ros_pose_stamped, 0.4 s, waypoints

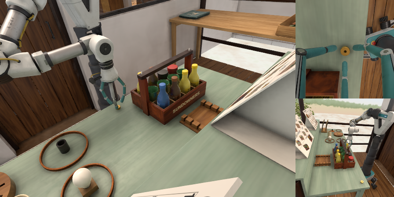R 308 -236 38, 0 0 -100, -64 76 0, 46, tips 0 -29 199, 25 15 199, -26 15 199. Base. Camera 819 -732 566, -44 67 -60, 87 48 -9
pose: {position: {x: 0.3083, y: -0.2363, z: 0.0380}, orientation: {x: -0.343, y: 0.939, z: -0.001, w: 0.000}}
gripper: {position: 0.0459}
thumb: {thumb_x: 0.0000, thumb_y: -0.0289, thumb_z: 0.1992}
index: {index_x: 0.0255, index_y: 0.0147, index_z: 0.1993}
middle: {middle_x: -0.0257, middle_y: 0.0149, middle_z: 0.1995}
base: {forward: 0.0000, left: 0.0000, turn_left: 0.000}

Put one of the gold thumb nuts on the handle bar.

pose: {position: {x: 0.3081, y: -0.2334, z: 0.0252}, orientation: {x: -0.342, y: 0.940, z: -0.001, w: 0.000}}
gripper: {position: 0.0372}
thumb: {thumb_x: 0.0000, thumb_y: -0.0241, thumb_z: 0.1982}
index: {index_x: 0.0195, index_y: 0.0112, index_z: 0.1982}
middle: {middle_x: -0.0196, middle_y: 0.0113, middle_z: 0.1983}
base: {forward: 0.0000, left: -0.0002, turn_left: 0.000}
